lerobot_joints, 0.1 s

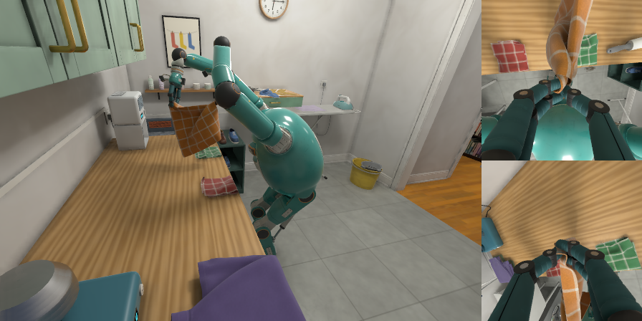R joints 162 33 -113 45 -29 83 -39, 579 58 1197, 16 38 -91, -12 -91 -40, 0, tips 0 -5 146, 12 -1 146, -12 5 147. L joints 154 59 -61 94 -47 115 2, 346 80 1227, 6 -7 -100, 9 -99 8, 0, tips 0 6 147, 12 -6 147, -12 -4 148. Torso joints 374. Base. Camera 300 1152 1433, -6 -89 -44, -100 5 3
{"right_j1.pos": 162.2, "right_j2.pos": 33.1, "right_j3.pos": -112.6, "right_j4.pos": 45.5, "right_j5.pos": -29.2, "right_j6.pos": 83.4, "right_j7.pos": -39.1, "right_grip.pos": 0, "right_thumb_x.pos": 0.0, "right_thumb_y.pos": -4.9, "right_thumb_z.pos": 145.8, "right_index_x.pos": 11.5, "right_index_y.pos": -0.6, "right_index_z.pos": 146.1, "right_middle_x.pos": -11.5, "right_middle_y.pos": 5.3, "right_middle_z.pos": 146.7, "left_j1.pos": 154.0, "left_j2.pos": 58.6, "left_j3.pos": -60.9, "left_j4.pos": 94.3, "left_j5.pos": -47.3, "left_j6.pos": 114.9, "left_j7.pos": 2.5, "left_grip.pos": 0, "left_thumb_x.pos": 0.0, "left_thumb_y.pos": 5.6, "left_thumb_z.pos": 146.5, "left_index_x.pos": 11.5, "left_index_y.pos": -6.5, "left_index_z.pos": 147.4, "left_middle_x.pos": -11.5, "left_middle_y.pos": -4.3, "left_middle_z.pos": 147.6, "t1.pos": 374.2, "forward.pos": 0.0, "left.pos": 0.0, "turn_left.pos": 0.0}

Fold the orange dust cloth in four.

{"right_j1.pos": 163.1, "right_j2.pos": 35.3, "right_j3.pos": -108.6, "right_j4.pos": 49.6, "right_j5.pos": -35.2, "right_j6.pos": 82.7, "right_j7.pos": -39.3, "right_grip.pos": 0, "right_thumb_x.pos": 0.0, "right_thumb_y.pos": 15.3, "right_thumb_z.pos": 134.4, "right_index_x.pos": 11.5, "right_index_y.pos": -14.1, "right_index_z.pos": 138.6, "right_middle_x.pos": -11.5, "right_middle_y.pos": -9.4, "right_middle_z.pos": 139.1, "left_j1.pos": 155.3, "left_j2.pos": 57.1, "left_j3.pos": -62.3, "left_j4.pos": 94.0, "left_j5.pos": -45.5, "left_j6.pos": 115.1, "left_j7.pos": 0.4, "left_grip.pos": 0, "left_thumb_x.pos": 0.0, "left_thumb_y.pos": -16.7, "left_thumb_z.pos": 134.2, "left_index_x.pos": 11.5, "left_index_y.pos": 10.9, "left_index_z.pos": 138.8, "left_middle_x.pos": -11.5, "left_middle_y.pos": 13.9, "left_middle_z.pos": 138.1, "t1.pos": 373.8, "forward.pos": 0.1, "left.pos": -0.2, "turn_left.pos": 0.0}
